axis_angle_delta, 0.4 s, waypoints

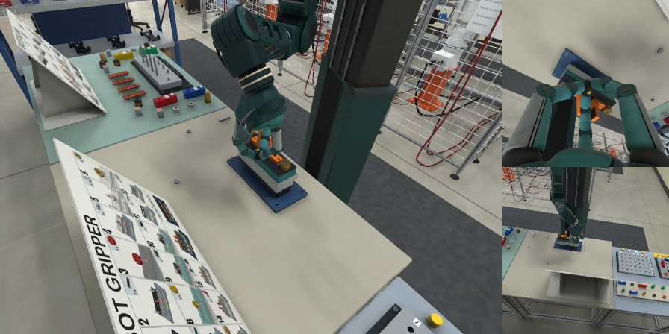R 165 201 165, -5 -8 -100, 54 -84 4, 16, tips 0 -10 149, 17 10 153, -17 10 153. Base. Camera 267 658 551, -13 -72 -68, -99 15 4

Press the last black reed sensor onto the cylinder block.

position: -8.4 -0.7 2.1; rotation: 0.18 -0.10 0.98 36.1; gripper: 0.1; thumb: 0.0 0.0 0.0; index: -1.3 -0.8 -0.7; middle: 1.3 -0.8 -0.6
base: 0.0 0.0 0.0
